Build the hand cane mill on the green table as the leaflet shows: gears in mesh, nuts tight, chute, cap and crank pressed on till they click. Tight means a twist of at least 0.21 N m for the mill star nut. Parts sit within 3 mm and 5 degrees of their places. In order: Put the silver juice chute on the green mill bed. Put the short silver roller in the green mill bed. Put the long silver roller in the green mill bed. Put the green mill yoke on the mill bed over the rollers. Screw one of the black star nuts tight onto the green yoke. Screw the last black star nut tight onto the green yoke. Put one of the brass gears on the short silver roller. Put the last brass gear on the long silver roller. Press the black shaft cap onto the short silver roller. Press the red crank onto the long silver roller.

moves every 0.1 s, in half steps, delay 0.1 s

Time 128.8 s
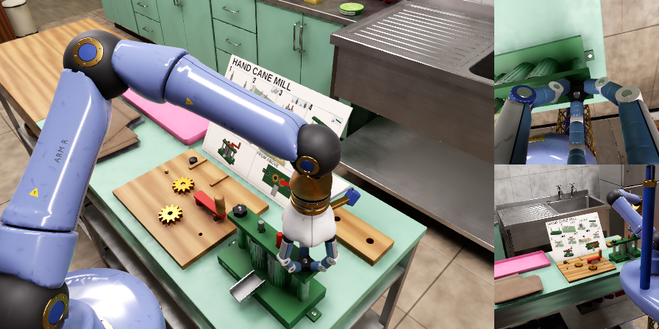C541 R518648355500600500492500400019t500483646i515509646m485509646e444562379

R500498500500536500500t500516492i480489488m520486487
R501498498500538500500t500518491i478488486m522485485
R501498498498538499500t500520489i475487484m525483482
R500498500500536500500t500517491i479489487m520486486
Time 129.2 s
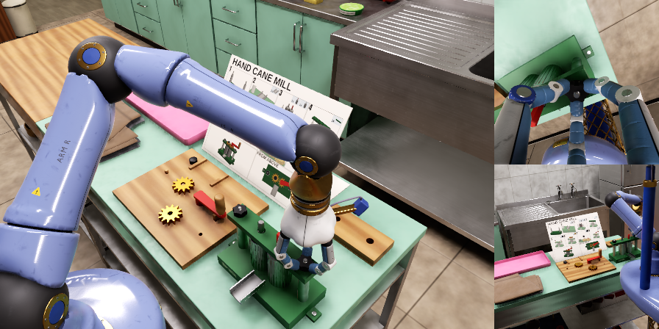C541 R518648355500600500468500405019t500483646i515508646m485509646e444564380

R500498500500536500500t500519490i476488485m523484484
R501498498500538500500t500521488i473486482m525482481e499518515
R500498500500538500500t500524486i471485479m528480478
R500498500500538500500
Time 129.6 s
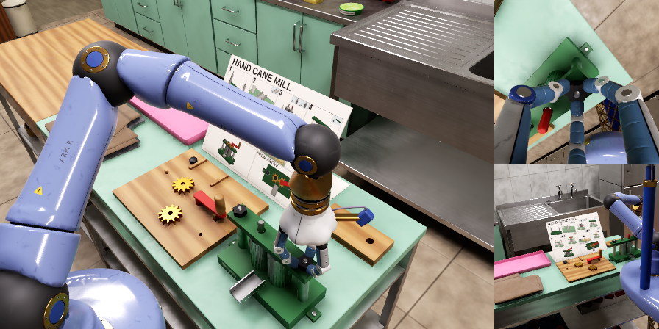C541 R518648355500600500443500418019t500483646i516508646m486509646e444567383

R501498498500536500500m527480478
R503498499500536500500i470487479m526479478
R503498499500528500500
R501498498500518500500
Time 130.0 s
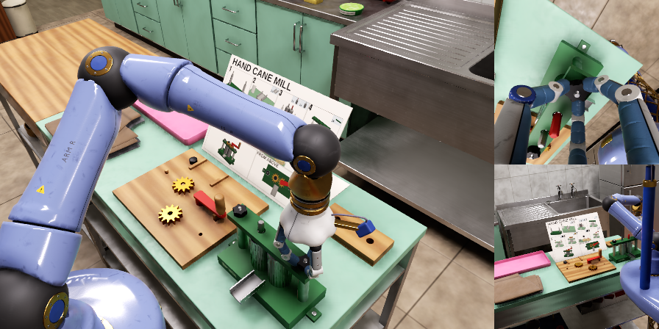C541 R518648355499600500422500438019t500483646i517507646m487510646e444570385

R501498498500514500500
R501498498500514500500i468488479m524477479
R500500500500496500500
hold
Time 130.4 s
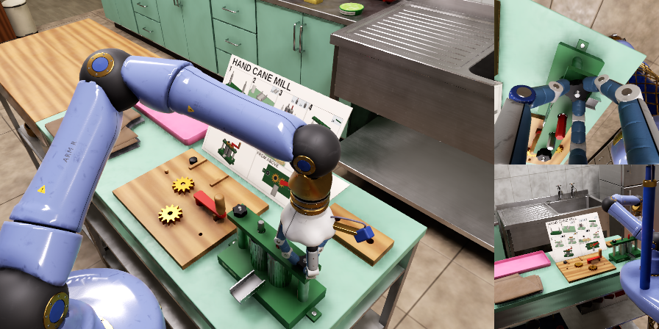C541 R518648355500600500417500445019t500483646i517507646m488511646e444570385

hold
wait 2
R500498500t500515493i480492490m515485489
R500496500t500503499i496499499m503497499
Rt500499500i501500500m499500500
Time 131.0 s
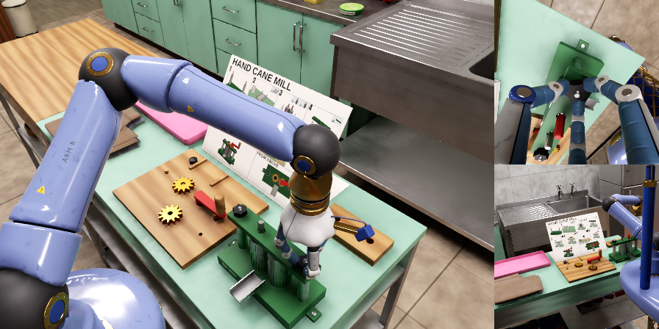C541 R518648355500600500419500441019t500483646i517507646m487510646e444570385

Rt500499500i501501500m499500500
Rt500498499i501501499m499500499
Rt500498499i501501499m498500499
Rt500493500i505504500m492503500
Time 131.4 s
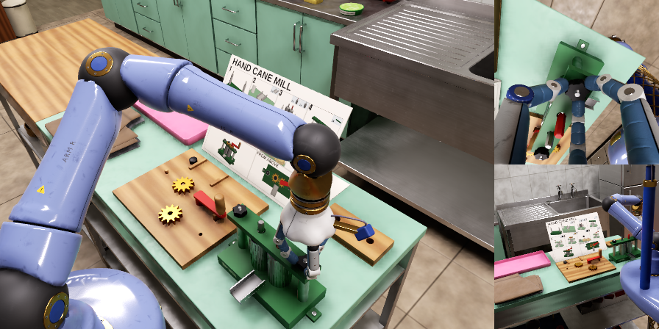C541 R518648355500600500419500441025t500480646i520509646m485512646e444570385

Rt500493501i505505500m490503500
Ri503504500m493502500
R500492500i501502500
R498470499
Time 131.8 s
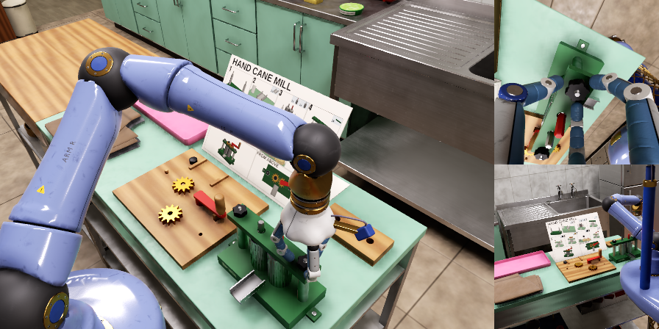C541 R518647355500600500419500441039t500473647i524513646m476514646e444570385

R492450506500492500500
R474438521500476500500
R456440536500460500500t500496500i504503500m497502500e439466492
R436458550500444500500t500490500i509505500m492504500e423468491
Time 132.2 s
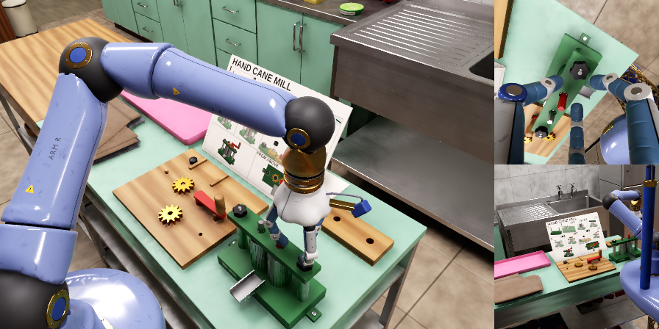C541 R512635359500600500430500429041t500472647i525514646m475515646e435563383

R427478560499432502500t500486500i512507500m488506500e413470487
R419492563499426502500t500490500e411472482
R416498567499424502500e411474476
R414498566499424502500e417474470
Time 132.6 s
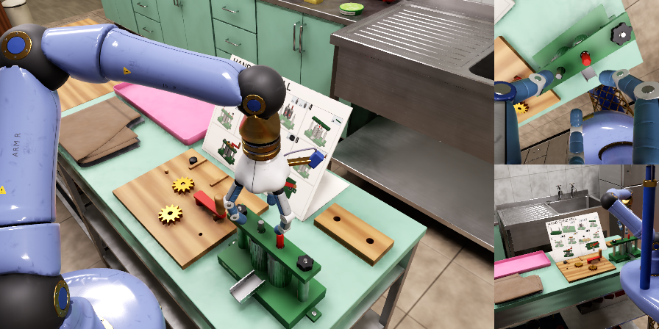C541 R498632371500600500469500405066t500459647i535520646m465520646e420558380

R415500564499424502500e423476465
R417508563501422503500e433480462
R417516565501422503500
R420526562499422502500
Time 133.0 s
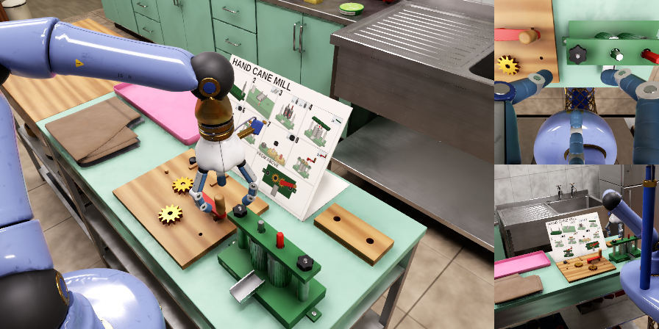C541 R477634387500600499534499406068t500458647i536521646m463521646e400553371

R422536560500420500500
R428548558502420501500
R431556555501422503500
R433562553501424503500e490502499
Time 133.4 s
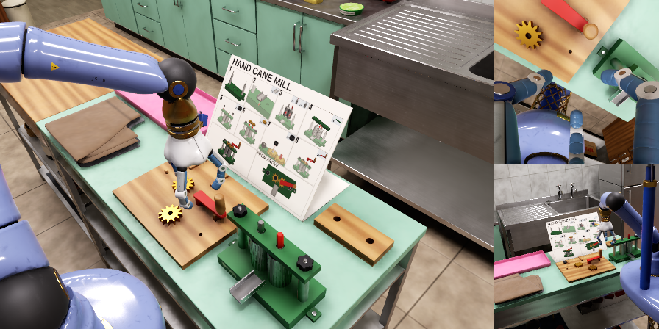C541 R463642398501600499577499436068t500458647i536521646m463521646e394551367

R436564550502424501500e491508508
R440564547502428501500e494510511
R445562545502434501500e497512514
R456552538502444501500e499512515
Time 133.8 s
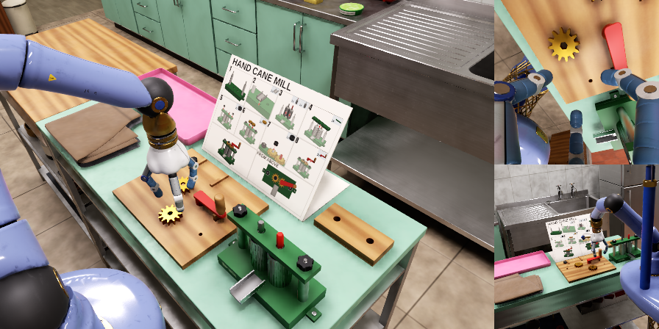C541 R449657409500600499599499487068t500458647i536521646m463521646e392553368

R465540528502456501500e500510513
R475526519502470501500e501508509
R485516512502482501500e501504504
R494506506502492501500
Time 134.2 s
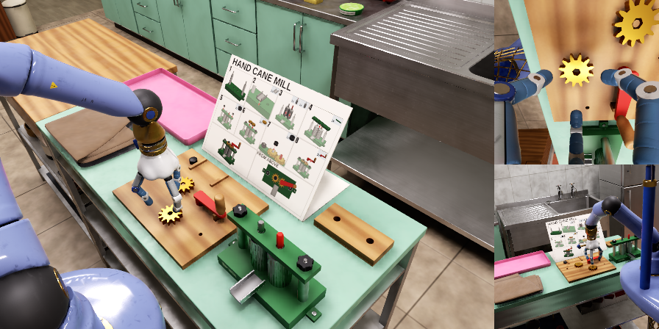C541 R442665415501600500598500518068t500458647i536521646m463521646e392556371

R499502502
hold
hold
R501520498
R501540498500498500500
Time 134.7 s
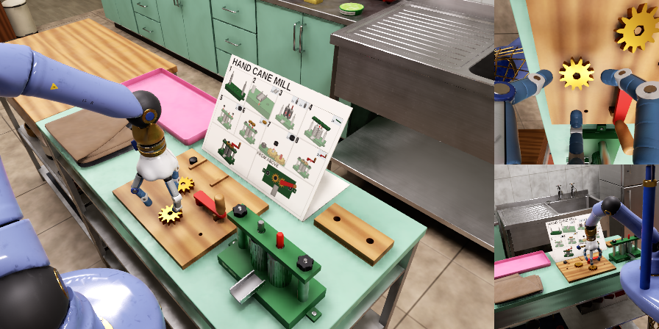C541 R442666415500600500598499519068t500458647i536521646m463521646e392556372

R502546501
R503542499t500503500i498499500m502499500
R501532498t500505500i496498500m504498500
R499522497t500505500i496498500
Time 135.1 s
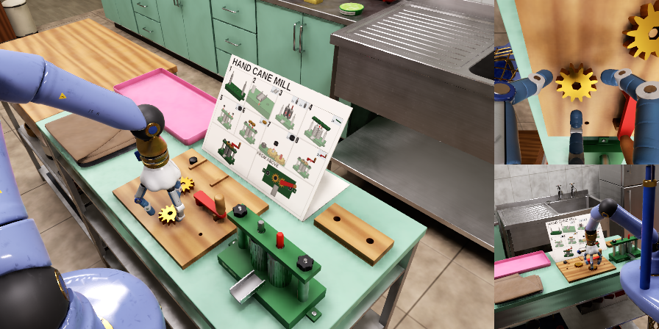C541 R442675415501600500598500520066t500460647i536520646m464520646e393560377

R500512500t500505500i496498500m504498500
Rt500506500i496498500m504498500
Rt500506500i496498500m504498500
Rt500506500i496498500m504498500
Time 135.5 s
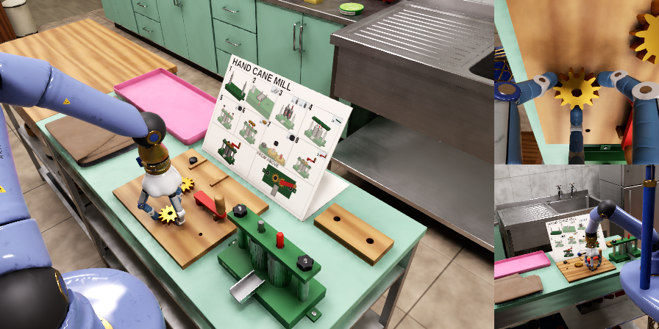C541 R442678415501600500598499520056t500466647i532518646m468518646e394561377

Rt500500499i496498500m504498500
Ri496498500m504498500
Rt500507498i495497498m505497498
Rt500518495i483490493m516490494
R500496500t500526490i473484486m527484486
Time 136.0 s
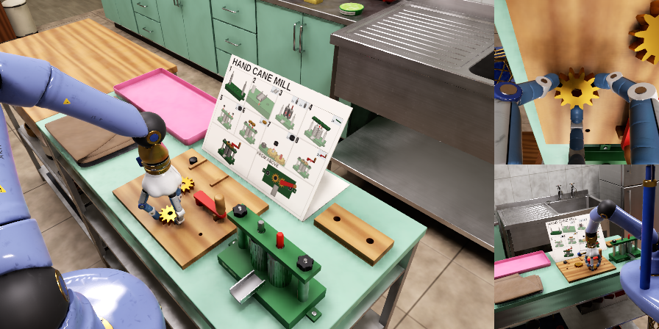C541 R442678415500600500598499520046t500470646i527516646m473516646e394561377

R501476498t500526488i471482483m529482483e493492489
R503452497500498500500m528482484e493480477
R513432492500492500500e503466467
R524420485500484500500t500524489i473482484e513458462
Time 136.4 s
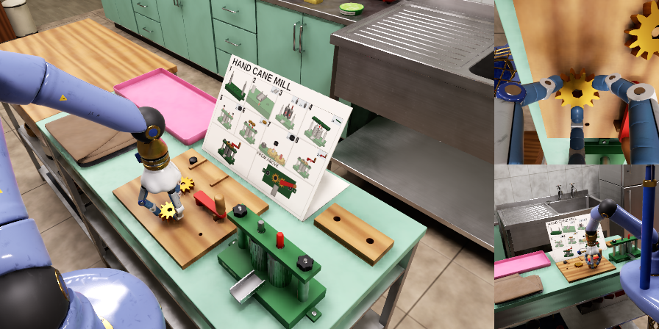C541 R443671415500600500598500521042t500473646i525516645m475515645e393557373

R541424474500474500500
R553434461498466499500
R566442455498458499500
R571446452498454499500
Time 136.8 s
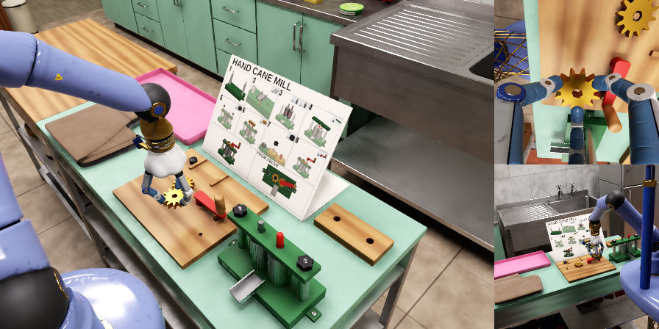C541 R450657409500600501593499537041t500473646i525515645m475515645e398549366

R574448449498450499500
R577448448498450499500e550470464
R577448448500450500500e548476465
R577450448500450500500
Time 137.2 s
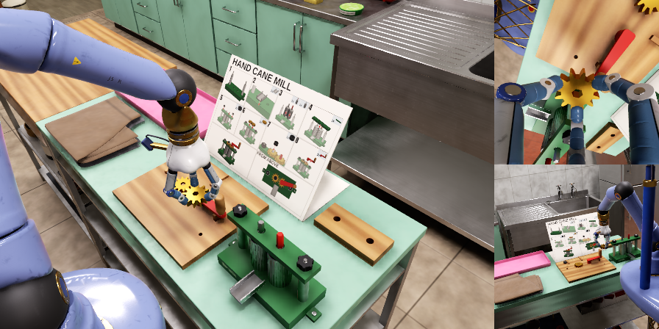C541 R466646399500600501574499568041t500473646i525515645m475515645e409541358

R578458444498450499500
R578468444498448499500
R577482448498448499500i474481484m526482484
R574496451499452497500
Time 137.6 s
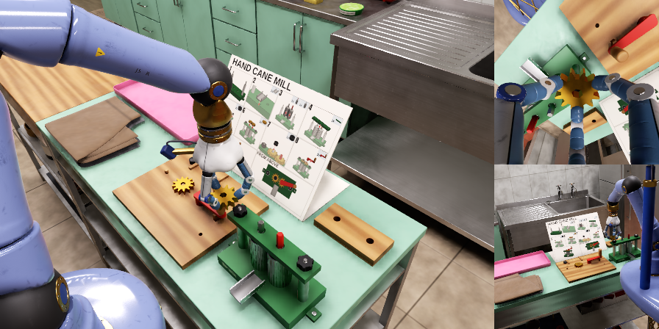C541 R482637387500600501543500590041t500473646i525515645m475515645e420537350

R560508459499460497500
R549514468500468500500i472483484m527483484
R535514478500476500500
R522512484501486498500e513508513
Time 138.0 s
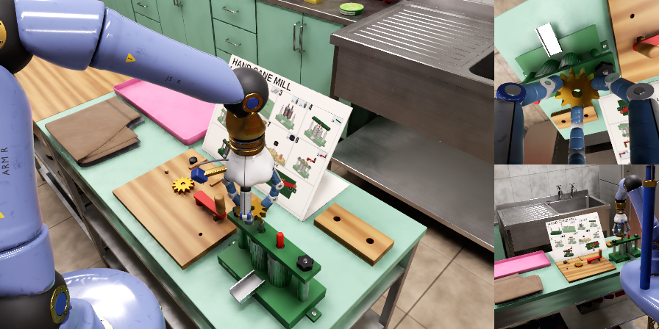C541 R497639377499600500511500599041t500473646i525515645m475515645e430538352

R509506492501494498500e503506510
Re501502503
R500498500
hold
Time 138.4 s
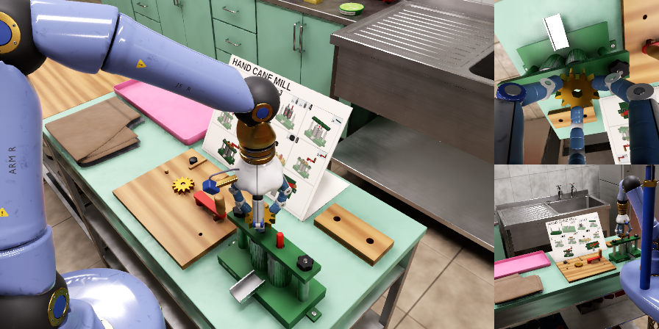C541 R499640376500600501507499600041t500473646i525515645m475515645e431538353

hold
R502500501
R502502501500498500500
R500504500
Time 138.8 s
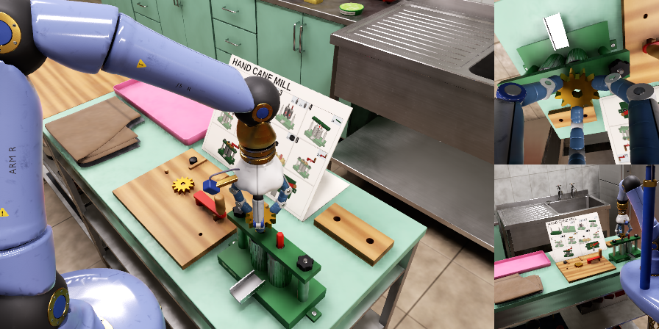C541 R499640376500600501507499600041t500473646i525515645m475515645e431539353

R500506500
R500506500
R500506500
R500506500
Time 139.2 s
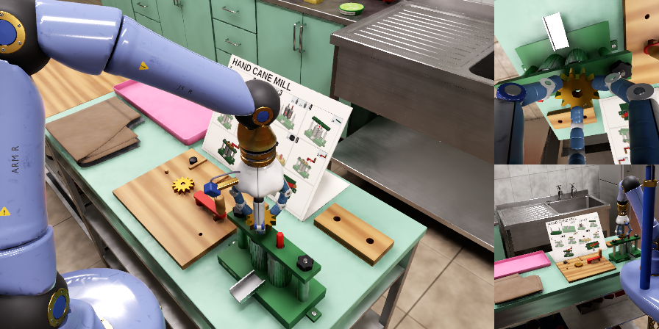C541 R499642376500600500506500600041t500473646i525515645m475515645e431539354

R500508500
R500508500
R500508500
R498510499
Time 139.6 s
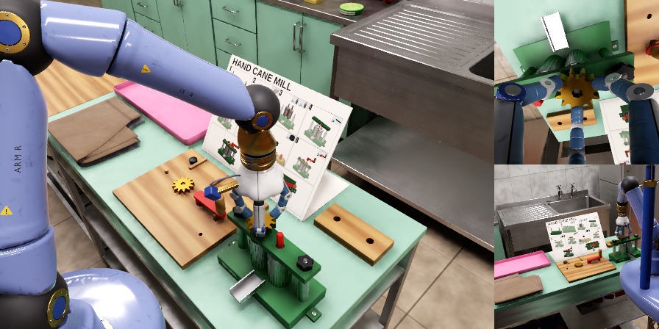C541 R499644376500600501506499600041t500473646i525515645m475515645e432540355

R498510499
R500510500
R500508500
R501506498
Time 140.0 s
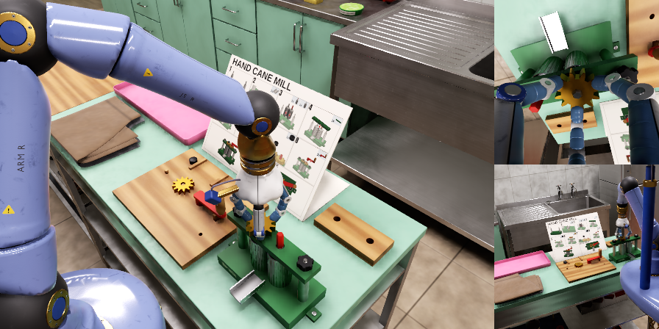C541 R499647376500600501506499600041t500473646i525515645m475515645e433540356

R501506498
R500506500
R500504500
R500504500
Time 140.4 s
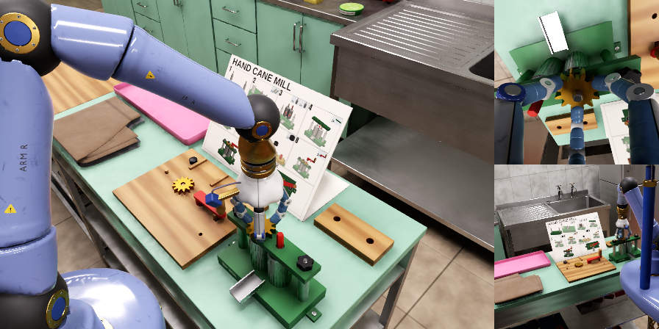C541 R499648376500600500506500600041t500473646i525515645m475515645e433541357

hold
R500498500
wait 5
Rm527483485
Rt500519492i478486489m522486489
Rt500505498i492494497m508494497
R500498500t500493501i505502501m495502501
Rt500490501i507503501m493503501
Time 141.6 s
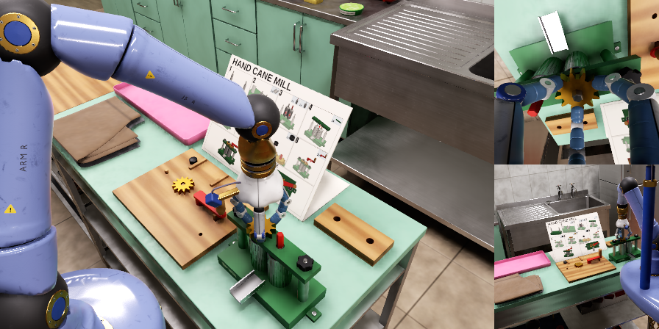C541 R499648376500600500506500600042t500472646i525515645m475515645e433541356

Rt500490501i508504501m492504501
Ri506503501m494503501
Rt500499500i502501500m498501500
R497492501t500501500
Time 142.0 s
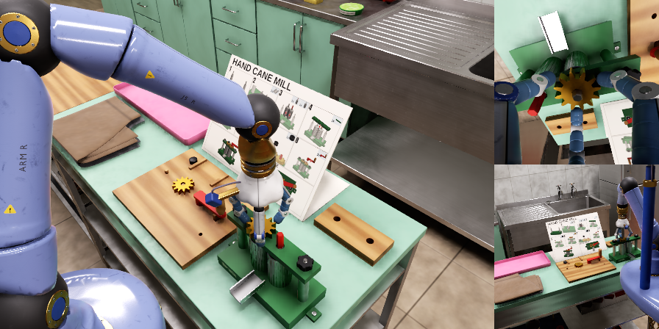C541 R499648376500600501506499600061t500461647i533519647m467519647e433541356

R496470505500498500500i499499500m501499500
R489452515500490500500t500496500i503502500m496502500
R469454540500474500500
R450464565500460500500i503502500m497502500
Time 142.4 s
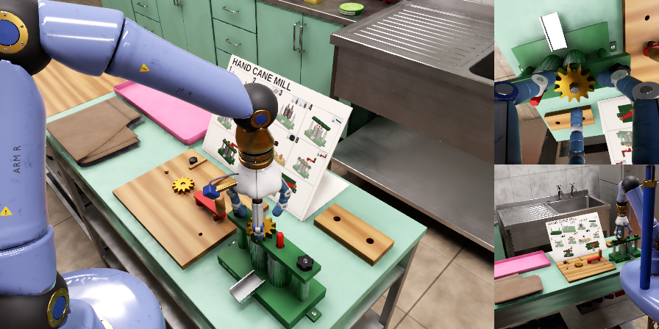C541 R497640379500600501500499600063t500460647i534520647m466520647e429538352

R438480578497452501500i502501500
R434494581499446502500e477502511
R434508583500444500500e478508520
R434520581500446500500e482512528
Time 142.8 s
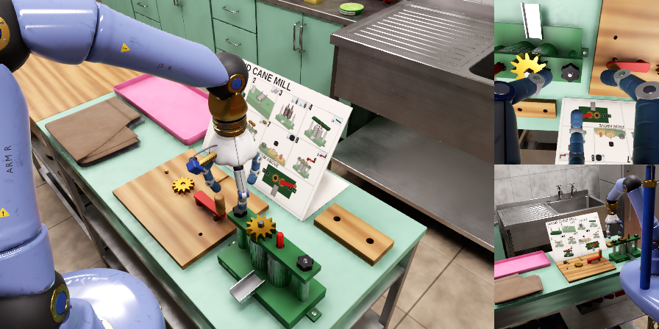C541 R486637393500600500469500595068t500458647i536521646m464521646e426537352

R437532580502446501500e488518536
R439540581502446501500
R441546575502446501500
R441550573502446501500
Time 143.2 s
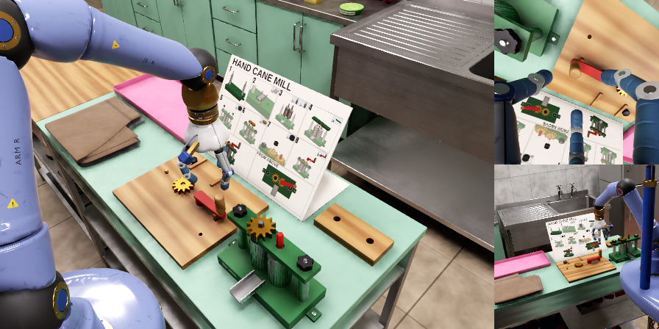C541 R472643411500600499433501574068t500458647i536521646m464521646e422541360

R441552573502448501500
R441554573502448501500
R444552572502448501500e490540549
R448546565502452501500e489538545
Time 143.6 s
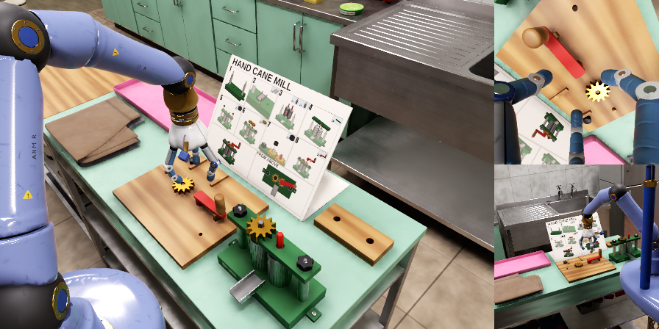C541 R459654427500600499409501542068t500458647i536521646m464521646e421548370

R454538554502460501500e492534535
R465530541502470501500e495526526
R477522530502478501500
R487514519502486501500
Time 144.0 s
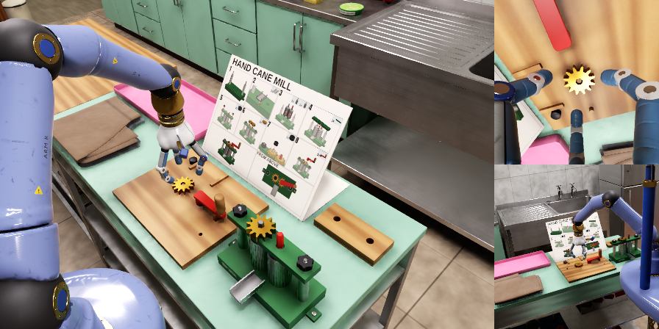C541 R448664440500600499401500511068t500458647i536521646m464521646e419557379

R493506508
hold
hold
R502520501
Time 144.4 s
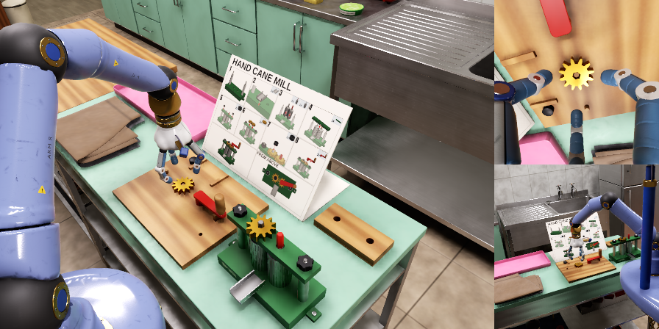C541 R447665442500600500400500507068t500458647i536521646m464521646e419558380

R500540500
R500548500
R501544498t500503500i498499500m502499500
R501534498t500505500i496497500m504497500
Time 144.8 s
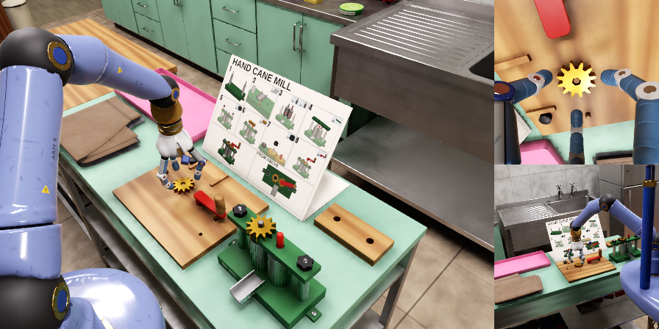C541 R447673442500600500400500507068t500458647i536521646m464521646e420562383

R501522498t500505500
R500512500t500505500i496497500m504498500
Rt500505500i496498500m504498500
R500500500500498500500t500505500i496498500m504498500
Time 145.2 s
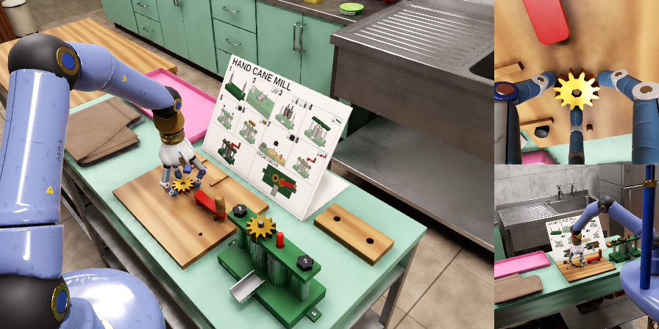C541 R447678442500600500400500507057t500464647i532518647m468518647e420563385

Rt500505500i496498500m504498500
Rt500505500i496498500m504498500
Rt500500499i496498500m500499500
Rt500506498i494496498m507496498
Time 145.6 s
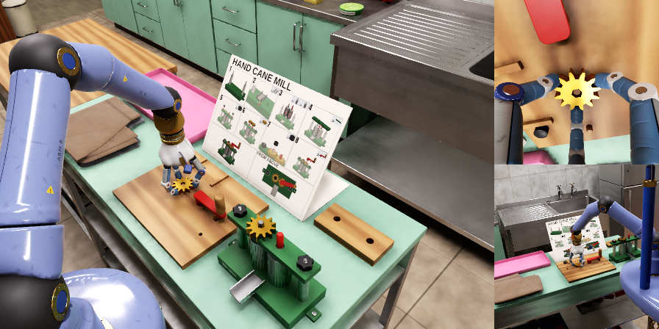C541 R447678442500600500400500506048t500469646i527516647m472516647e420563385

Rt500516494i482489492m519489492
R500496500t500525489i472483484m530483484
R501474498t500526489i470482483m530482483
R504450493500502500500e493474478
R519436475500508500500t500524489i472483484e494460466
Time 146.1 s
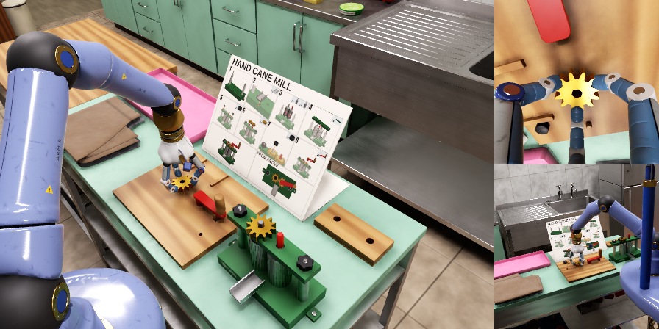C541 R447674442500600500400500506042t500472646i525515645m475515646e420562384

R534430457500514500500
R546432444500518500500
R552440435500518500500
R557444431498520499500
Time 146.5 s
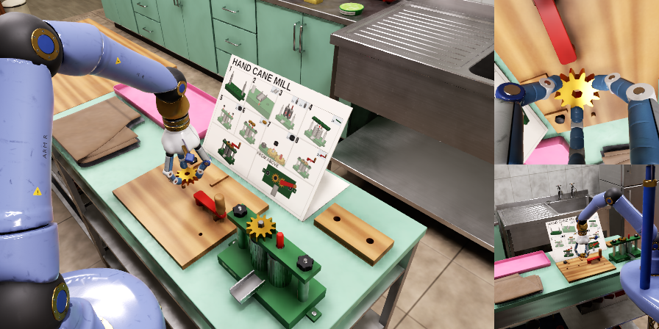C541 R455660432500600501401500517041t500472646i525515645m475515646e421552375

R560444428498522499500
R560446428498522499500e512466451
R558448429499522502500e510470453
R558448429499520502500
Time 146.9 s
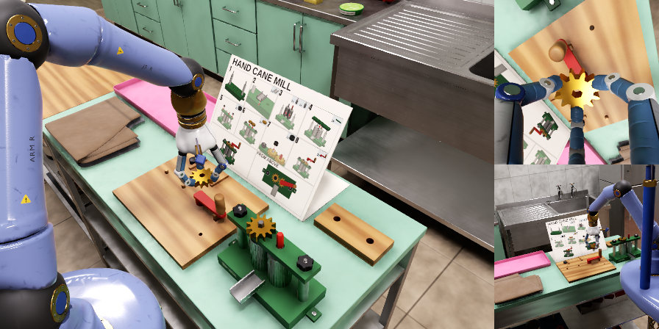C541 R467649417500600501405500532041t500472646i525515645m475515646e424543363

R559446427498520499500
R560446428498522499500
R559446427498522499500
R561448426498522499500
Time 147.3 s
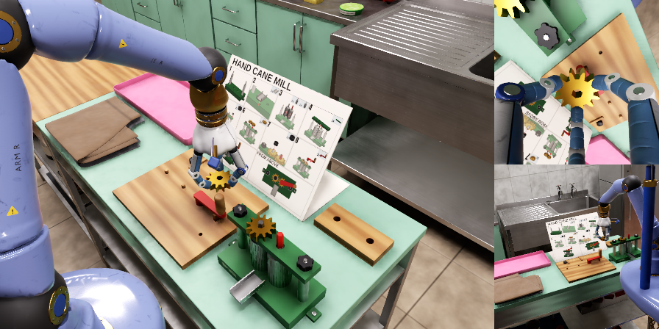C541 R481636399500600501412499548041t500472646i525515645m476515646e428536349

R564454424498522499500
R564468423498524499500
R565484421498524499500e515498488
R564502423498524499500e516504501
